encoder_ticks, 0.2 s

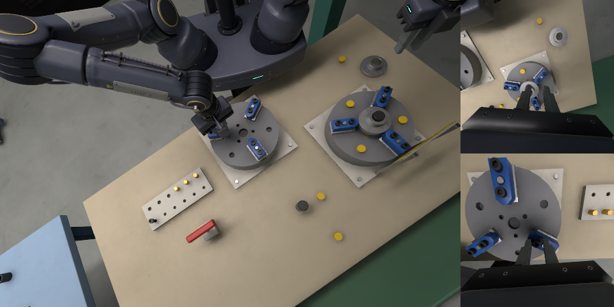R joints 17 48 47 125 -69 56 -127, 337 -90 133, -1 1 -100, 47 -88 -1, 24. L joints 26 -4 -2 113 -20 62 -20, 303 398 292, 0 -1 -100, 0 100 -1, 24. Torso joints 590. Base. Camera 638 22 763, -31 -14 -94, 13 97 -19
2247,2593,2584,3475,1261,2688,601,24,2343,2005,2031,3339,1822,2756,1825,24,590,0,0,2048

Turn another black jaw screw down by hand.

2254,2600,2592,3475,1256,2697,507,0,2343,2005,2031,3340,1821,2756,1826,24,590,0,0,2048
